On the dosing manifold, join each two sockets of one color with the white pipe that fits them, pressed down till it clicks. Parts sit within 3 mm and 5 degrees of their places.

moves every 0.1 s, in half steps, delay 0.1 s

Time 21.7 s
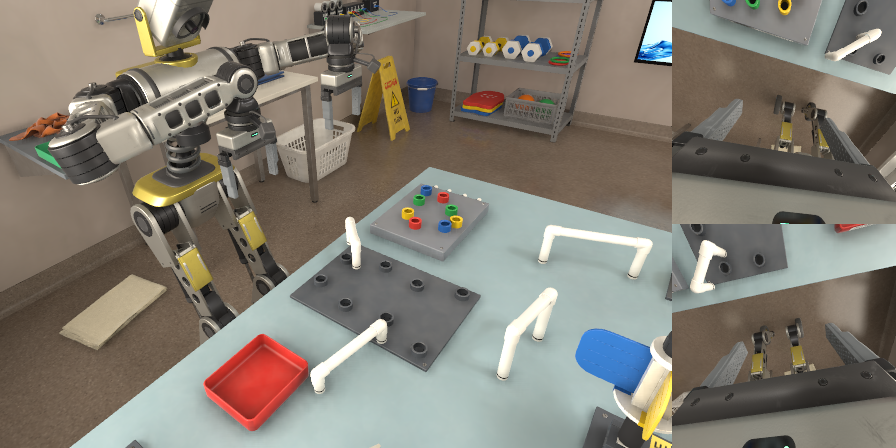C534 R451617456500600500440500420110e394578415 L501609522500600500440500420110e507573591

hold
B501500505
B504500516
B508500532
B512501547
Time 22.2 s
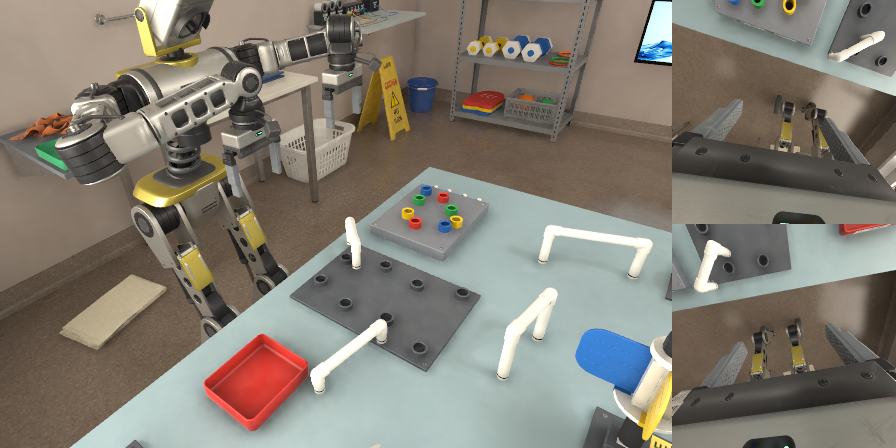C534 R457617458500600500444500417110e401578415 L503609526500600500444500417110e506573596

R504500502 L501500503 B515501558
L501500503 B516501564
B516501567
B516501566
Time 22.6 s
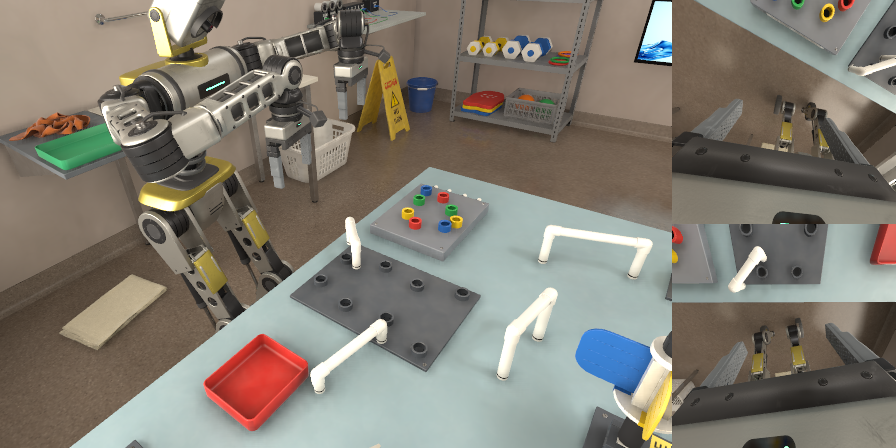C534 R477617469500600500461500408110e431578416 L509609544500600500461500408110e498573613

B515501561
B513500552
B510500539
B506500524
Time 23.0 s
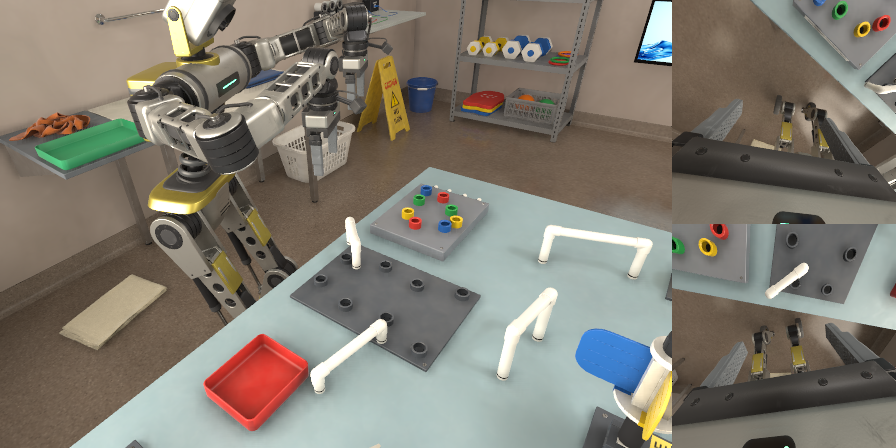C534 R492617480500600500477500403110e455578420 L511609560500600500477500403110e489573626

R498500499 B503500509
R496500498 L499500497 B509500501
B521500499
B536500500
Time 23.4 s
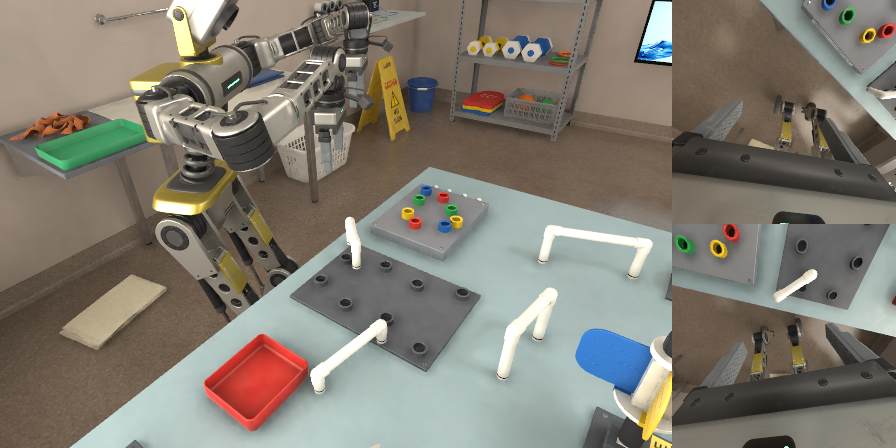C534 R496617481501600500478500402110e461578420 L515609560500600500478500402110e493573626

B548500500
B555500500
B558500500
B557500500
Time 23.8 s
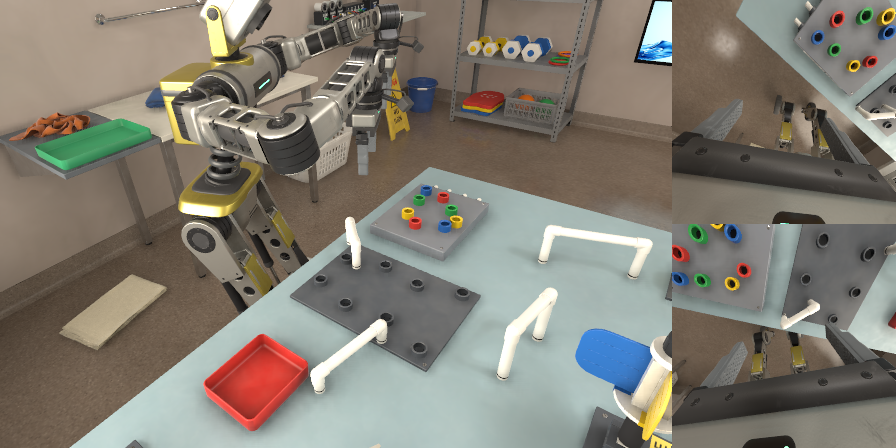C534 R520617475500600500478500402110e484578415 L538609555500600500478500402110e516573621

B553500500
R500500500 B545500500
B534500500
B520500500
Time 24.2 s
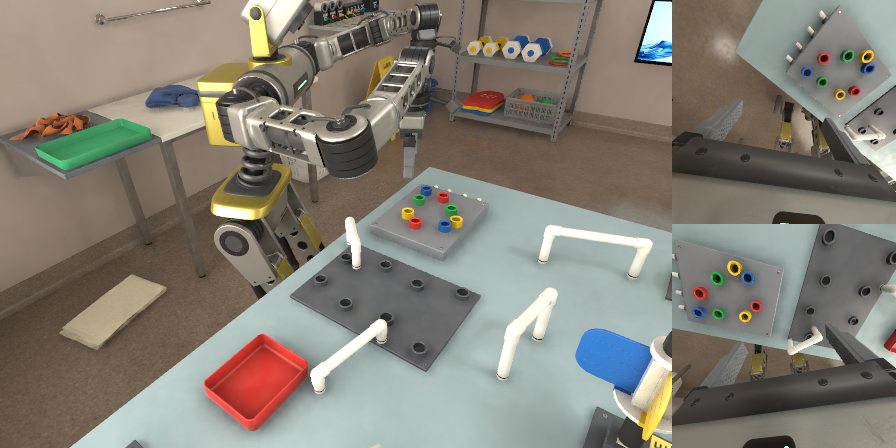C534 R540618471500600500478500402110e504578410 L559610551500600500478500402110e536573617

hold
hold
hold
L502500501
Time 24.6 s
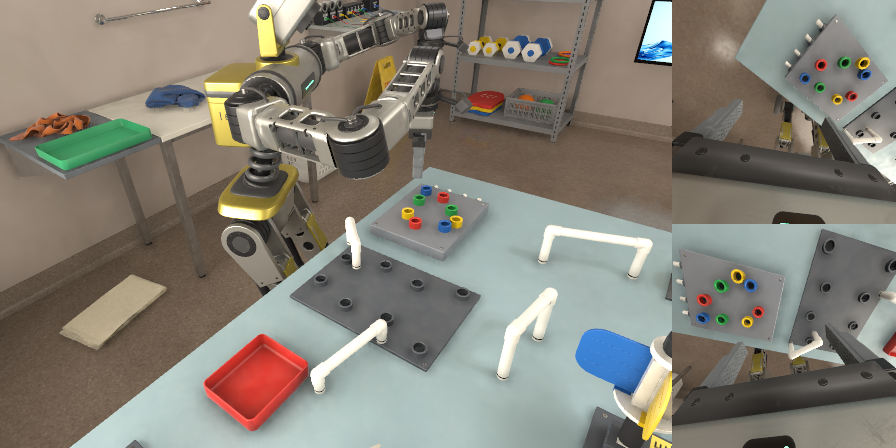C534 R541617471500600500478500402110e505578410 L559609550500600500478500402110e537573616

hold
hold
hold
R497502494500506500500
R492506485500512500500
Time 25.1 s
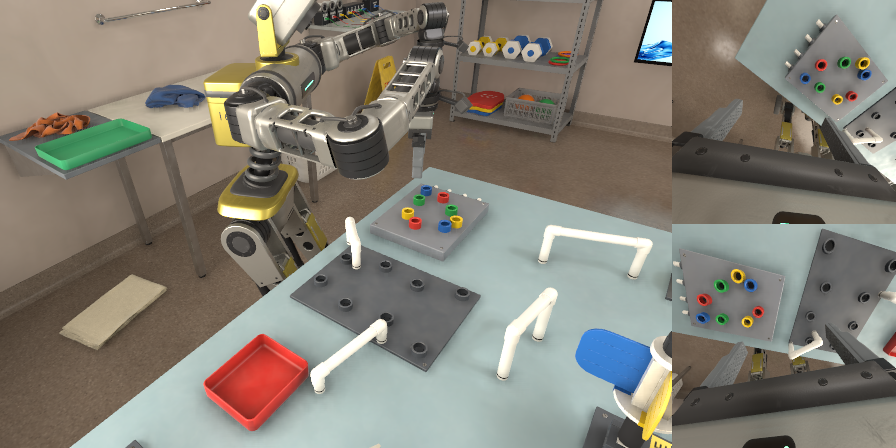C534 R541617470500600500477500403110e505578409 L560609551500600500478500402110e537573616

R486508475500518500500
R482510466502524501500
R479512459502528501500
R476514456500532500494
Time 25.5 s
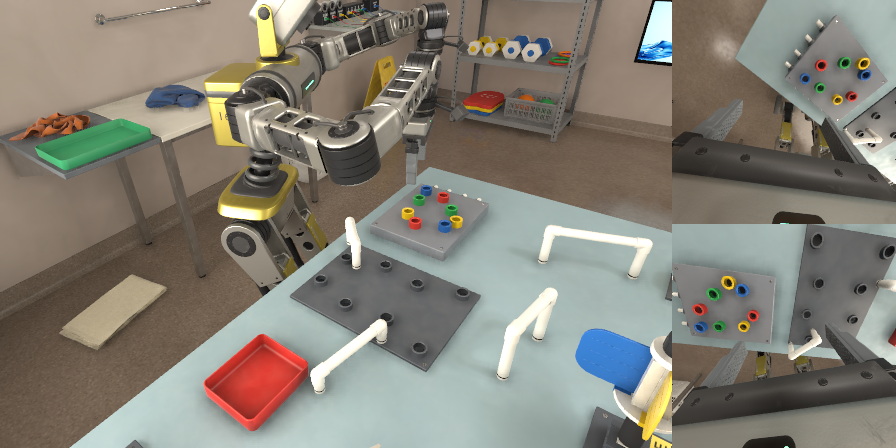C534 R538619464500600501462501407110e498579404 L560609551500600500478500402110e537573616

R477514454500532500500
R477514454502532501496
R477514454502532501500
R477514454500534500496
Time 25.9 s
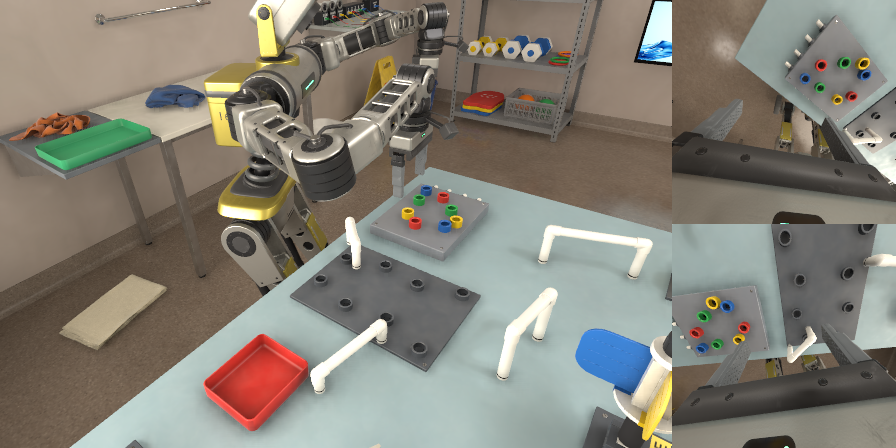C534 R533623454500600502441502420100e487581397 L560609551500600500478500402110e537573616

R475514453500534500500
R475514453499532502496
R475514453499532502500
R476516456502532501496
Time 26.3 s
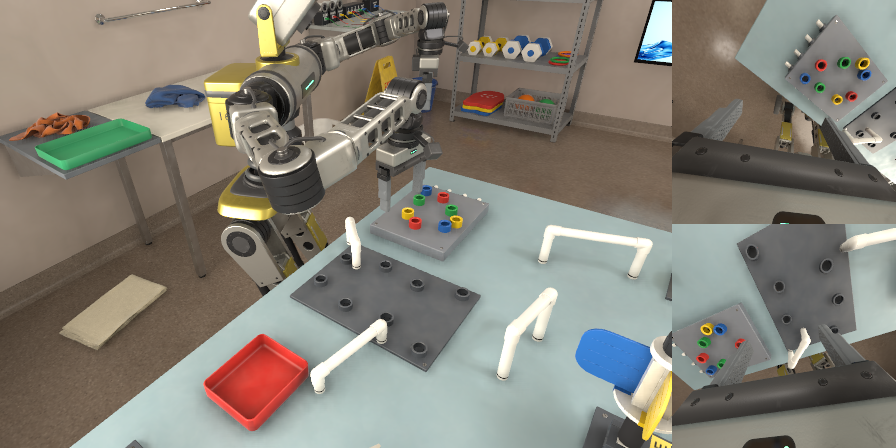C534 R527626443500600501422501437092e475583392 L560609551500600500478500402110e537573616

R476514456502532501500
R479512455500534500495
R479514455500534500500
R477516454500532500496
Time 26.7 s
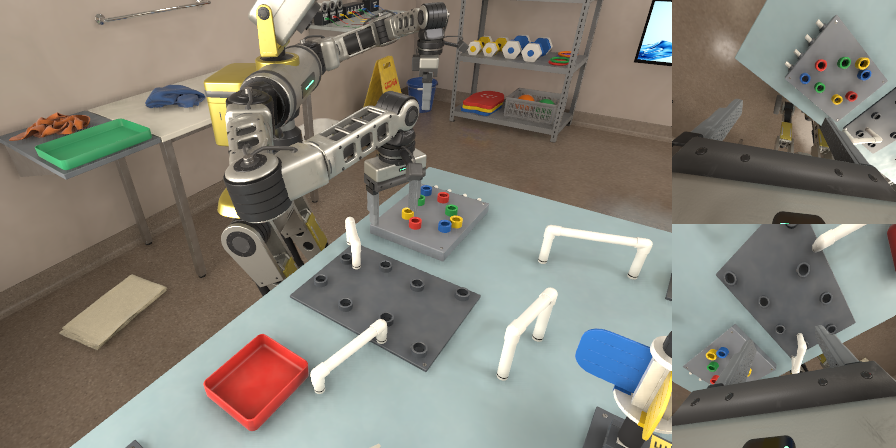C534 R522629433501600502409502459083e463584389 L560609551500600500478500402110e537573616

R475514453500532500500
R474514455502532501496
R476514456502532501500
R478514457500532500496
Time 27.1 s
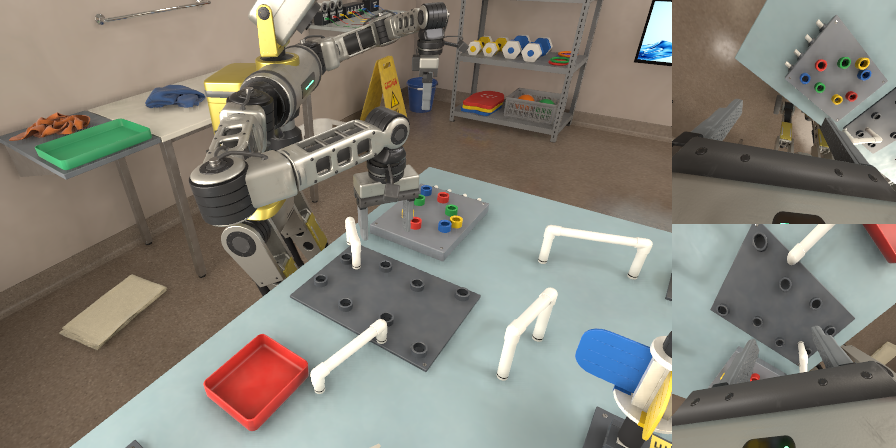C534 R517632423501600503401502483075e451583389 L560609551500600500478500402110e537573616

R476516456500534500500
R475516453500534500495
R475516453500532500500
R475514453502532501496
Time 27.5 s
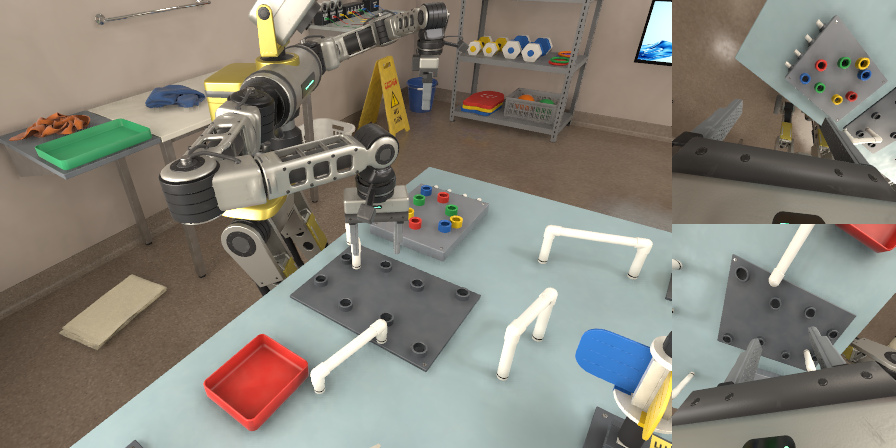C534 R512636413502600503400502509066e440582390 L560609551500600500478500402110e537573616

R474512455502534501500
R476512456500532500496
R477514454500532500500
R477514454500534500500
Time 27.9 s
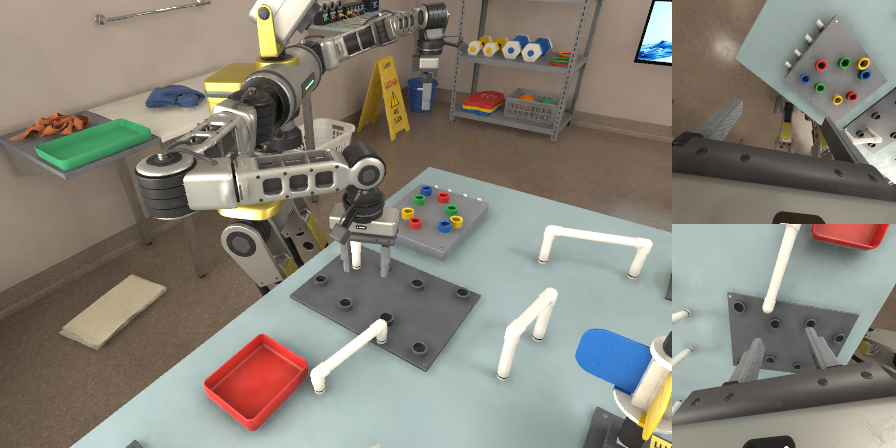C534 R506639403503600503406501534058e432581392 L560609551500600500478500402110e537573616

R477516454500532500500e474502507
R479520455500532500500
R481526458502534501500
R481532463502532501497
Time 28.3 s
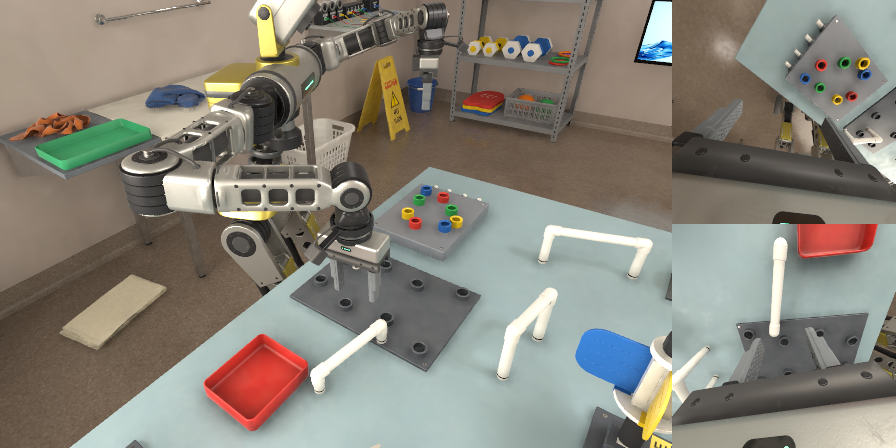C534 R501643393503600503418501557058e428581394 L560609551500600500478500402110e537573616

R485540472500532500500
R488546480500530500500
R494544486500522500500
R496542491500512500500
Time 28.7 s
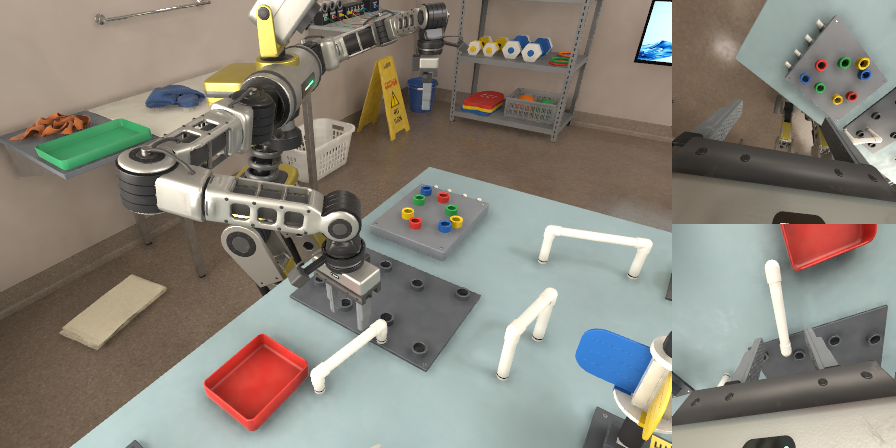C534 R498652387503600503433500574055e427580394 L560609551500600500478500402110e537573616

R496534495
R497522496
R498510499
hold
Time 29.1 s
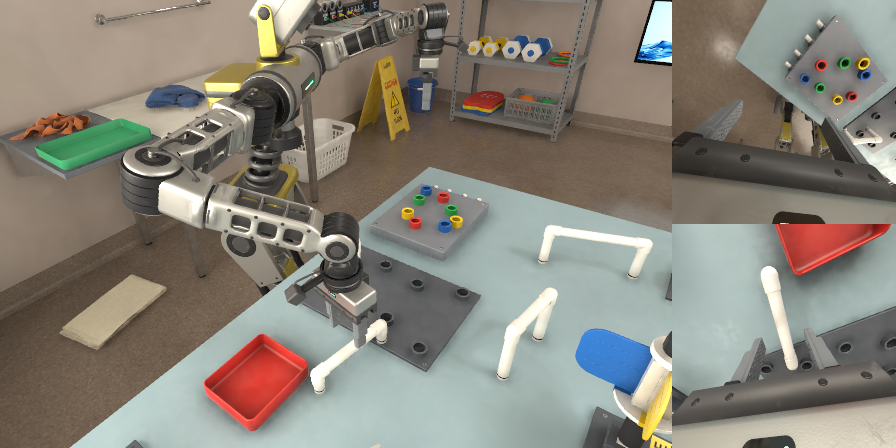C534 R498659386503600503436500577055e428580393 L560609551500600500478500402110e537573616

R500500500
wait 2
R500506500
R502512501500502500497
R503518499
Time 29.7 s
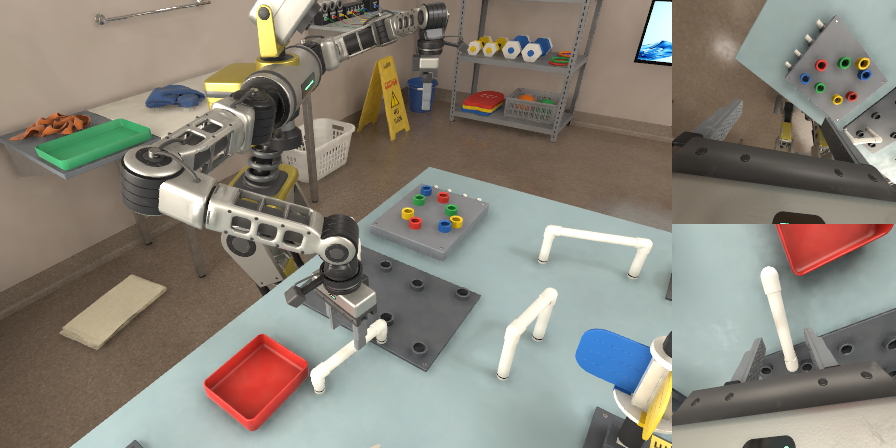C534 R498660386504600503436500577055e428580393 L560609551500600500478500402110e537573616

R503524499500500500491
R504530502
R505532503498500499492
R504530502
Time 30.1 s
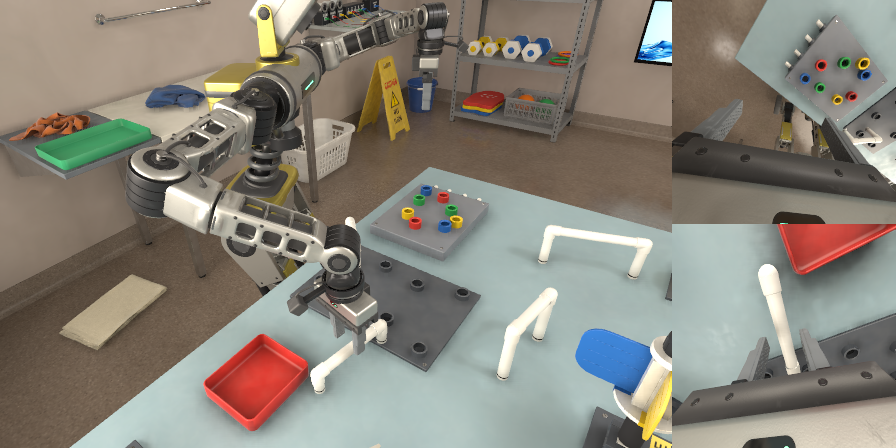C534 R498665386504600503436500577035e431581392 L560609551500600500478500402110e537573616

R502526501500500500497
R500520500
R500516500
hold
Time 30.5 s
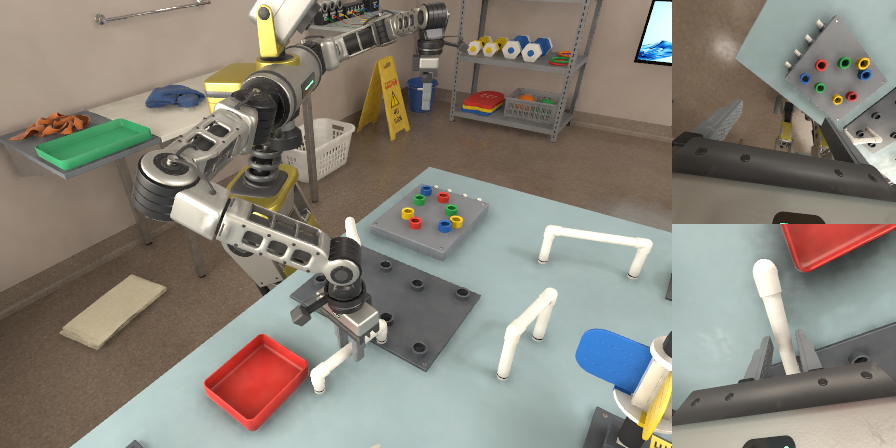C534 R499671386504600503436500577032e433582392 L560609550500600500478500402110e537573616

hold
hold
R502500501500500500493
hold
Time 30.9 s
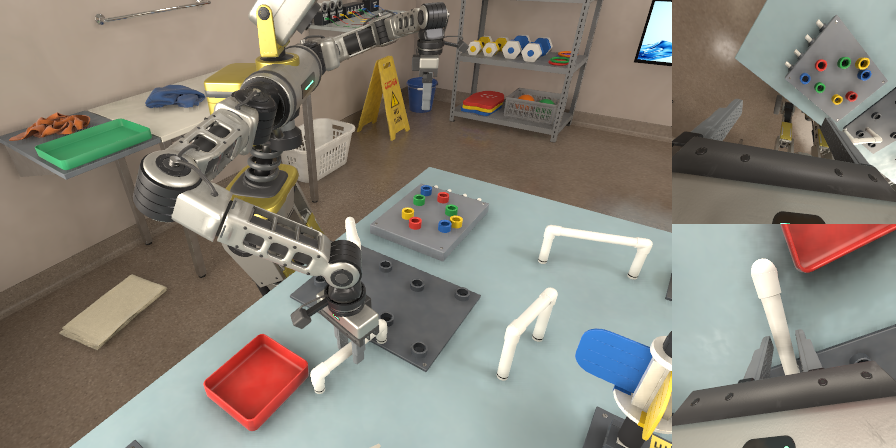C534 R499671386504600503436500577030e434582392 L560609551500600500478500402110e537573616

R500500500
hold
R500500500500500500474
R500500500
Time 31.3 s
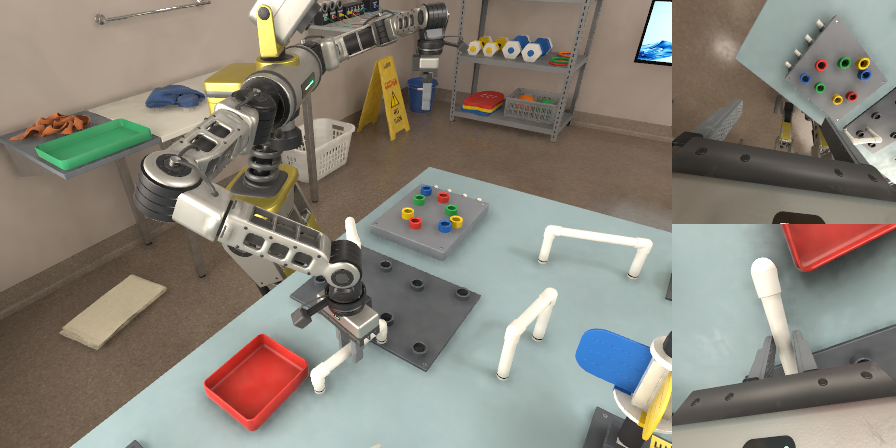C534 R499671386504600503436500577019e434582392 L560609551500600500478500402110e537573616

hold
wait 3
R500484500
R500466500
R499448502
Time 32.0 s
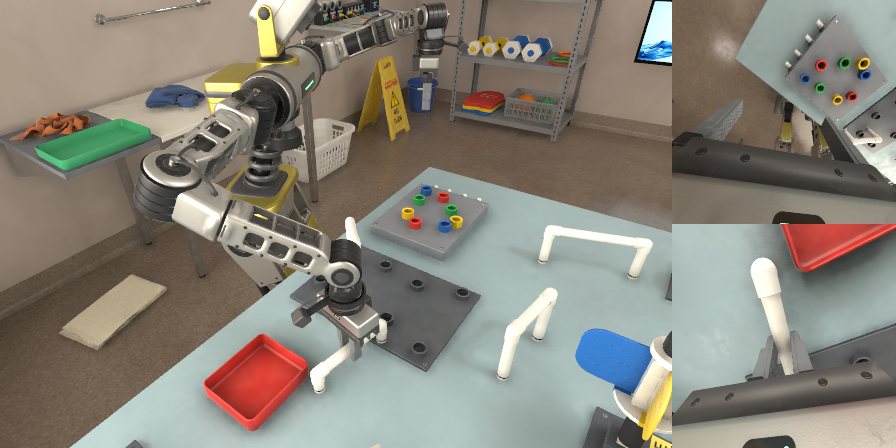C534 R499669386504600503436500577019e432581392 L560609550500600500478500402110e537573616

R502434505
R510428519500498500500e485502503
R521434534
R531456557499498502500
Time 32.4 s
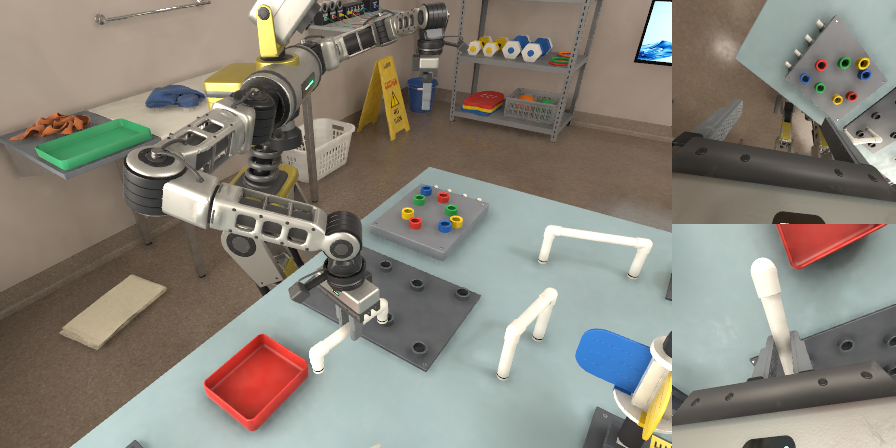C534 R500654389504600503436501576019e429581393 L560609550500600500478500402110e537573616

R537480576499496502500
R542492583499496502500
R540498582500496500500
R538500581500496500500
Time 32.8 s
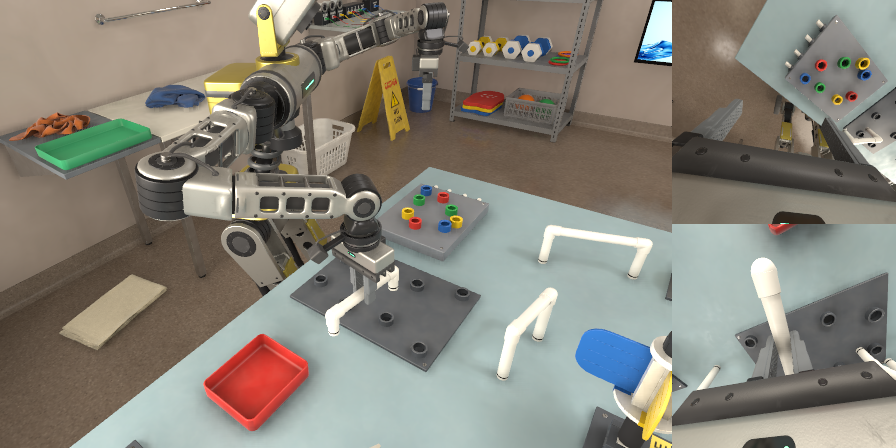C534 R509650406503600502434501575019e439583390 L560609551500600500478500402110e537573616

R538498581500496500500
R541498581500496500500
R543498581500494500500
R542498583e588514504
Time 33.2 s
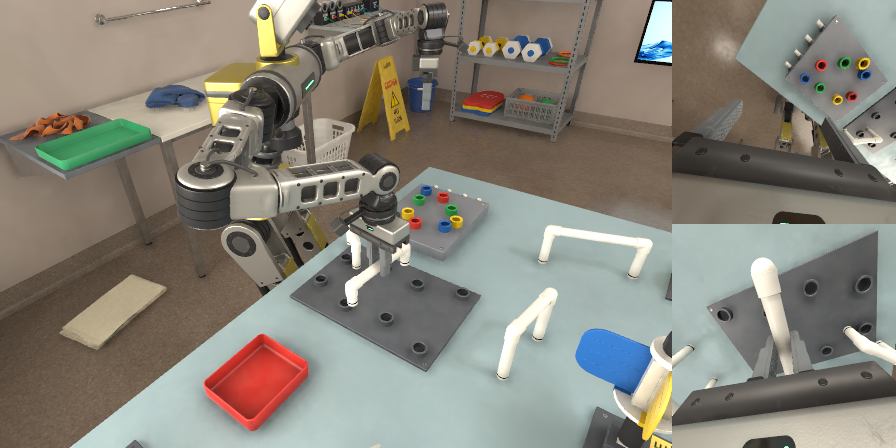C534 R517650424502600501431501573019e455586389 L560609551500600500478500402110e537573616

R539498584500496500500e592508510
R537500583500496500500
R538502581500496500500
R540502582500496500500
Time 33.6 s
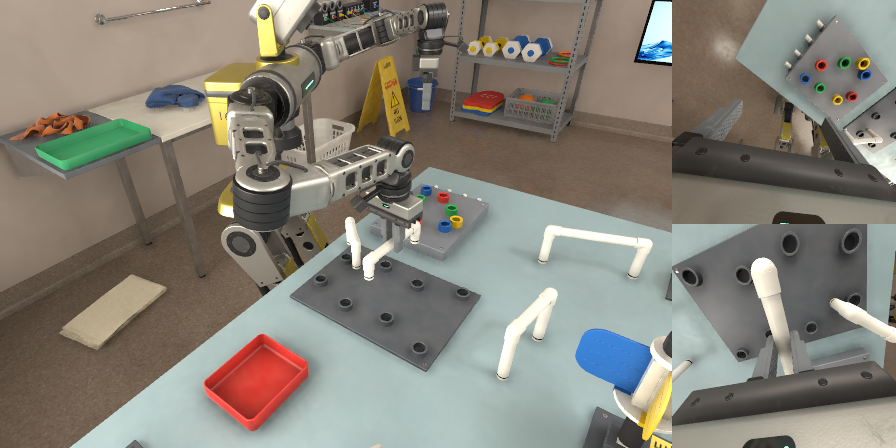C534 R526650442502600501429501570019e476589392 L560609551500600500478500402110e537573616

R540500582499496502500
R541498581499496502500
R544496580500496500500
R544496580500496500500e579502555
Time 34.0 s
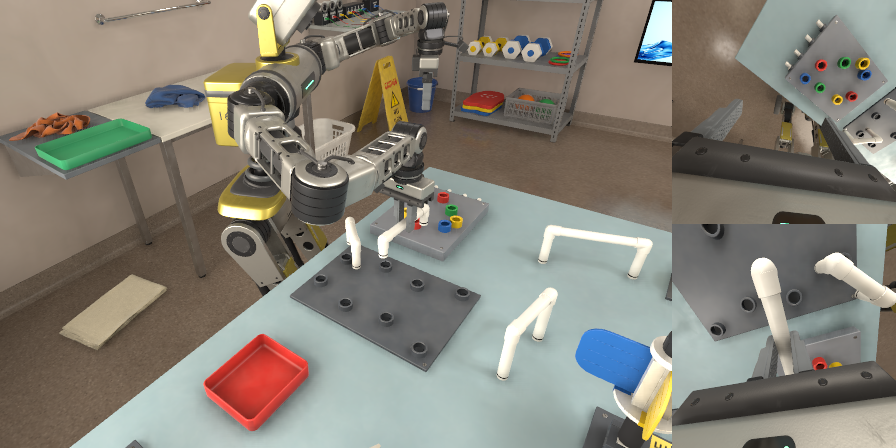C534 R535650460501600500427500568019e496592403 L560609551500600500478500402110e537573616

R543496581500496500500e575498560
R541496581500496500500
R541496581500494500500
R542498583
